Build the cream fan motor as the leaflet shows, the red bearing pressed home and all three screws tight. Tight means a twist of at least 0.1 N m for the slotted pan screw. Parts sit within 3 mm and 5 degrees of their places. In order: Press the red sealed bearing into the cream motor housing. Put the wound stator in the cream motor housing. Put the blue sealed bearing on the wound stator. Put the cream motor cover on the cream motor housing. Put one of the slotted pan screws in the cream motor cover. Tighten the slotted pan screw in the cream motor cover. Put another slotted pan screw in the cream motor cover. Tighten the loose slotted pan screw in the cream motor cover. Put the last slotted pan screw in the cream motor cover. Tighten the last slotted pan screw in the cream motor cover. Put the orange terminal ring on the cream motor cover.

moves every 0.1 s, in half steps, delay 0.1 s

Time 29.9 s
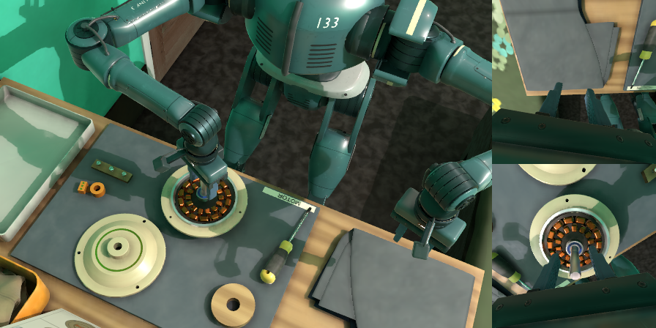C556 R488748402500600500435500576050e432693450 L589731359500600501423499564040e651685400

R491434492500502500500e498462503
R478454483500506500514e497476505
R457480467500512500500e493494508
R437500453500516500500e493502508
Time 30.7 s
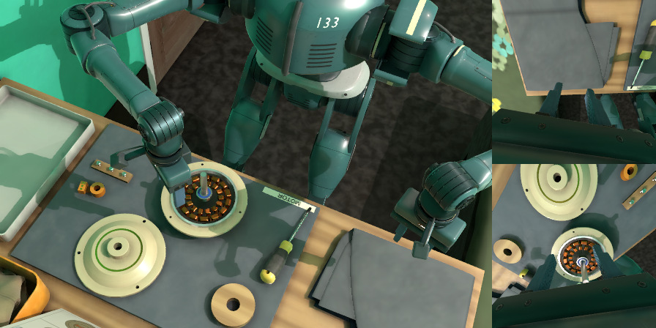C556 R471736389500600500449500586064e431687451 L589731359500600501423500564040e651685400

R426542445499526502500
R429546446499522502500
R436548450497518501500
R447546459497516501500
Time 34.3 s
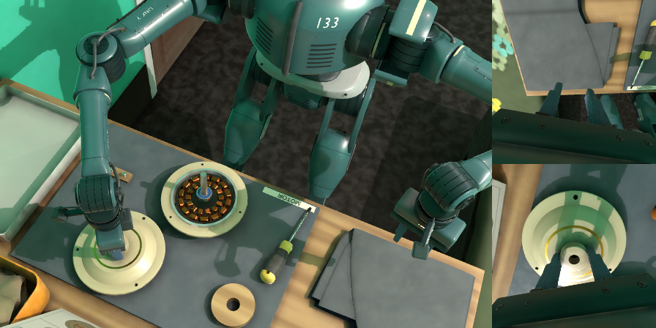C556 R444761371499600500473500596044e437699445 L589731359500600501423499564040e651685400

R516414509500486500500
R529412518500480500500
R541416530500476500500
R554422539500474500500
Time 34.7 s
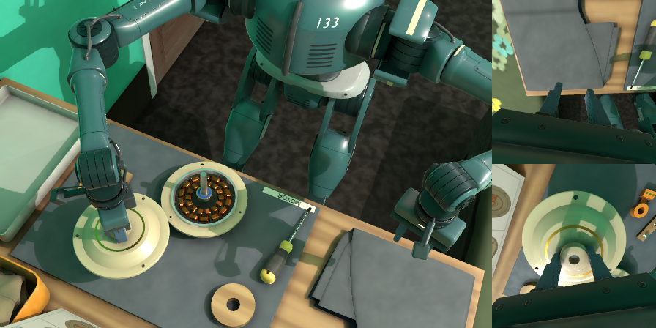C556 R449743374499600500462500592044e434691447 L588731359500600501423499564040e651685400

R562434544500472500500
R569446548500470500500
R574456553501470498500
R581466557501472498500
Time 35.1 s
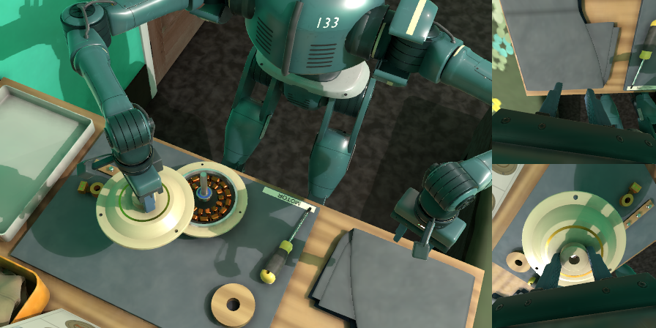C556 R463730384499600499443500582044e431685451 L588731359500600501423499564040e651685400

R581476557502474501500
R580486554502474501500e503486499
R573494550501478498500
R559504542501486498500
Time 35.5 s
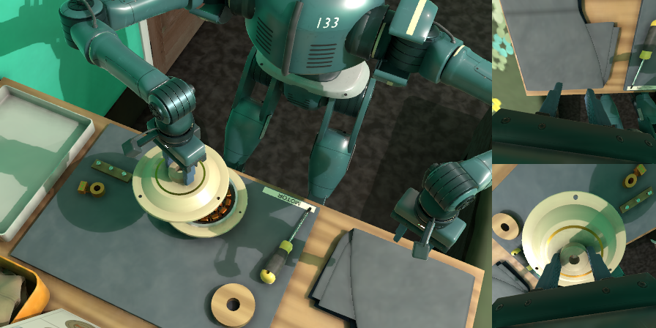C556 R480726395499600499428500569044e431682451 L589731359500600501423499564040e651685400

R548510534500490500500
R530514519500494500500
R516514509501496498500
R505508503
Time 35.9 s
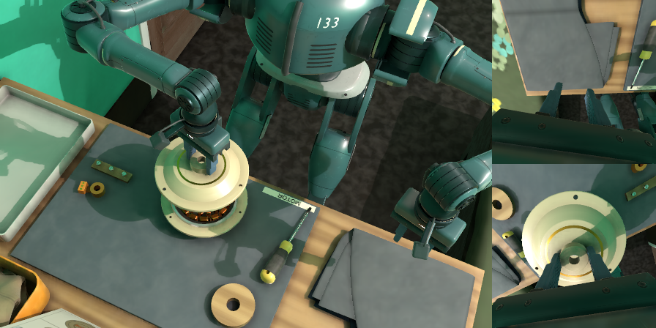C556 R488728401500600499423500564044e432682450 L589731359500600501423499564040e651685400

R502500501
hold
hold
R498512499
R497526501499498502500
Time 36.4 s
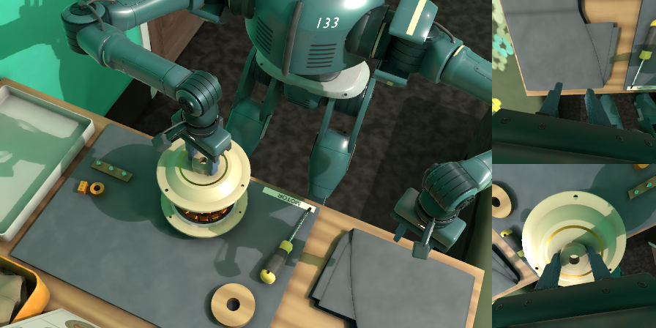C556 R489729402500600499423501564044e432683450 L588731359500600501423500564040e651685400

R497536501
R500536500
R500534500
R500532500
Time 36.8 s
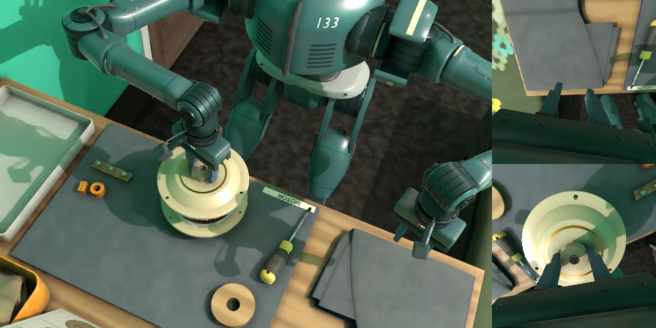C556 R489738402499600499422500563044e432687450 L588731359500600501423499564040e651685400

R500540500
R500552500
R500552500
R499546502
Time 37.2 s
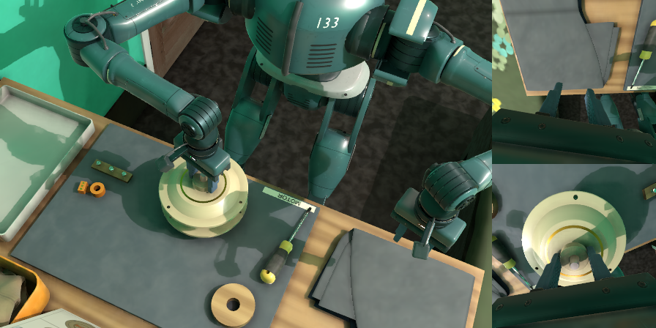C556 R489748402499600499422500563044e432692450 L589731359500600501423499564040e651685400

R500532500
R500522500
R500516500
R500514500
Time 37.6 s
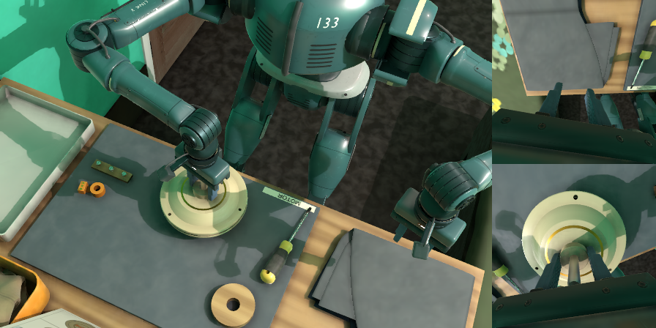C556 R489755402500600499422500563044e432696450 L589731359500600501423499564040e651685400

R500508500
R500504500
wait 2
R500504500500500500518
R500500500
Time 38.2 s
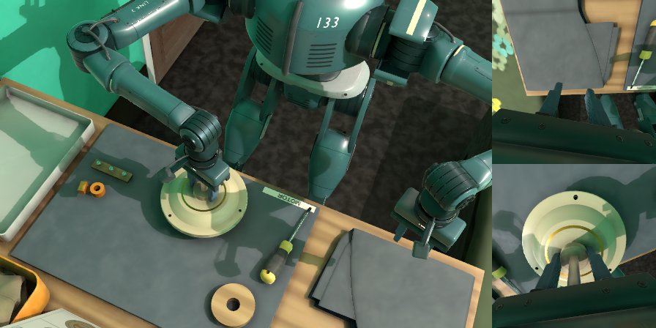C556 R489756402500600499422500563044e432697450 L589731360500600501423500564040e651685400

R500488500
R500470500
R500446500
R502428501
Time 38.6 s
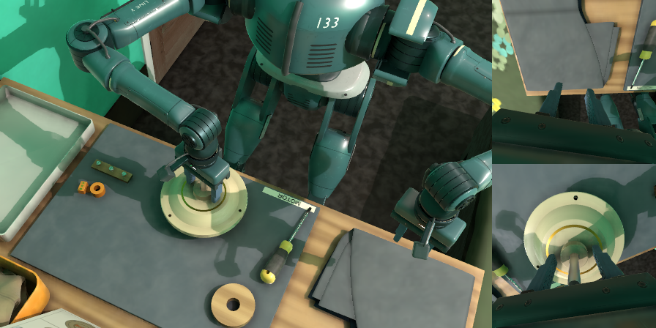C556 R488752402500600499422500563062e432694450 L589731359500600501423499564040e651685400

R501424503
R496428503502498501460
R480448507e490470513
R460472514500496500500e475484532
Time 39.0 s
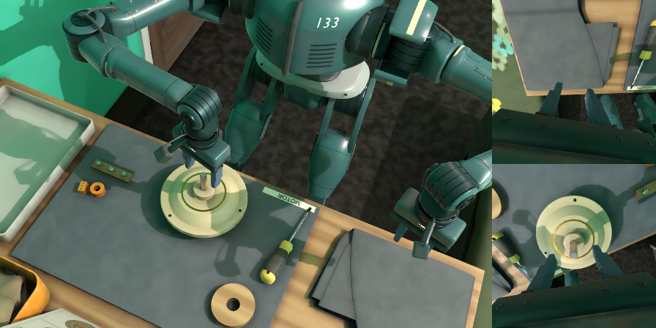C556 R488737402499600499422500562058e432688450 L589731359500600501423499564040e651685400

R435498521500492500500e463496550
R418518527501490498500
R414530530501488498500
R412540531500486500500
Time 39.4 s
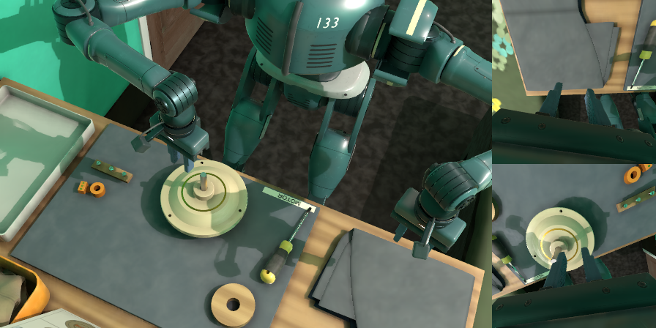C556 R476736406500600499419500558022e424687460 L589731359500600501423499564040e651685400

R414546530500486500500
R417552529500486500500
R421556527500486500500
R425560527499486502500
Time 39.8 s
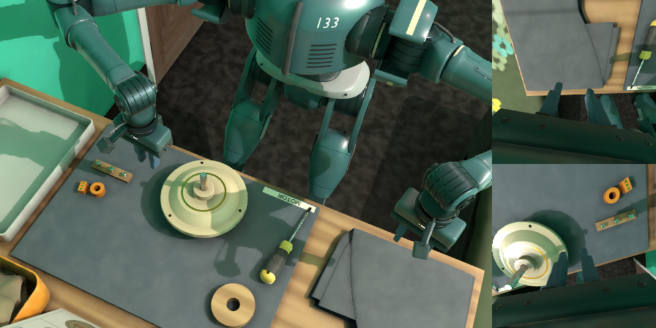C556 R455747414500600499412500548022e416693480 L589731359500600501423499564040e651685400

R434562523499490502500
R446560518500492500500
R469546510
R485532506500498500500
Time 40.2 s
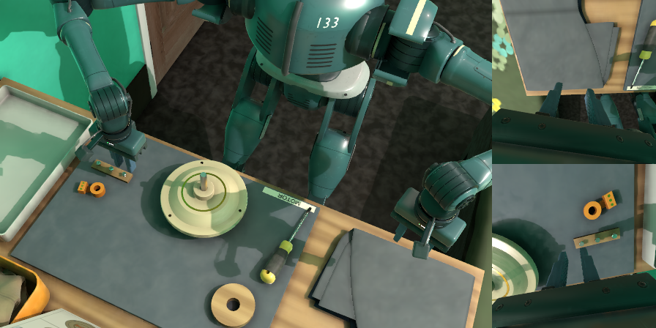C556 R443758418500600499409500542022e414696487 L589731359500600501423499564040e651685400

R495516502
hold
hold
hold
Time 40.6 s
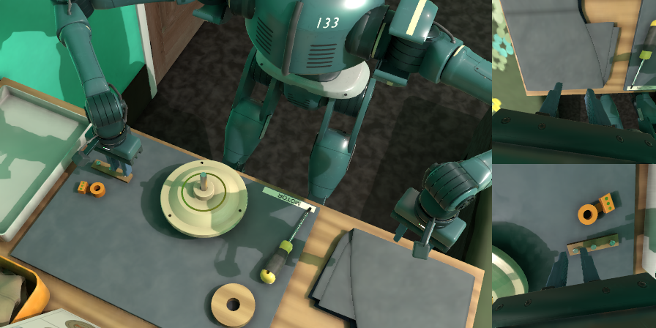C556 R441763419500600499409500541022e414698489 L589731359500600501423499564040e651685400

R498514499
R498528499
R498532499
R498526499
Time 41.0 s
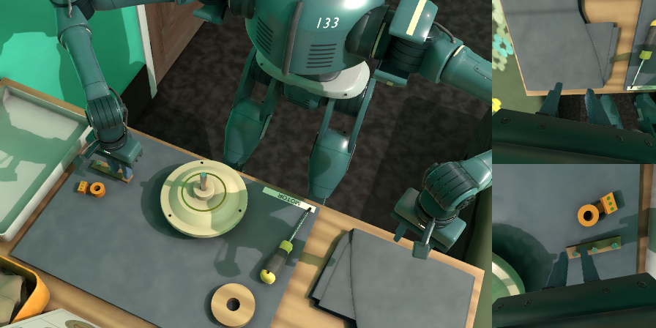C556 R440767419500600500409500541022e414699488 L589731359500600501423500564040e651685400

R500516500
hold
hold
R500500500500500500478
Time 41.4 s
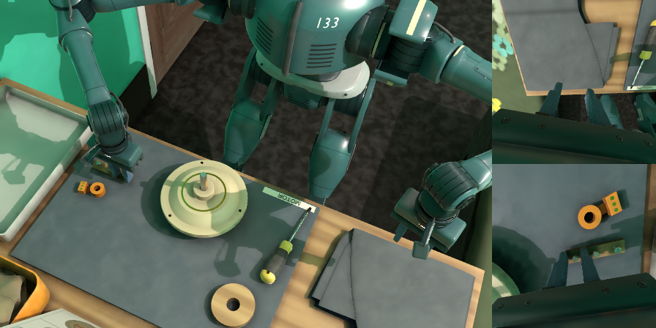C556 R440769419500600499409500541022e415700488 L589731359500600501423500564040e651685400

hold
hold
hold
hold
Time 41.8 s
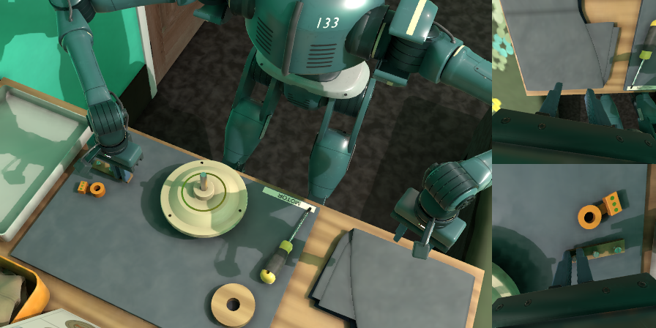C556 R440769419500600499409500541010e415700488 L589731359500600501423499564040e651685400

hold
R500488500e499486497
R500474500e499484497
R505460496500496500500
R513452489500490500500
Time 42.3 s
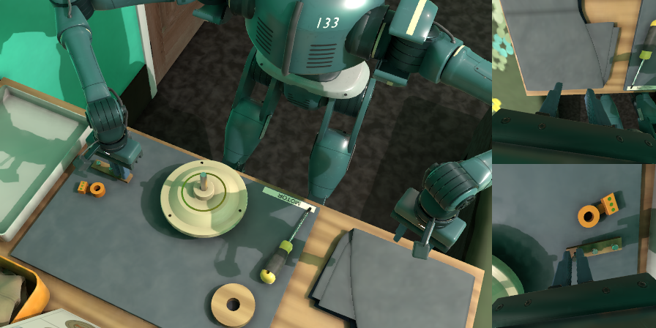C556 R440766419500600499409500541010e414698488 L589731359500600501423500564040e651685400

R530448471500482500500
R547450453500474500500
R558460441500466500500
R563468437500460500500
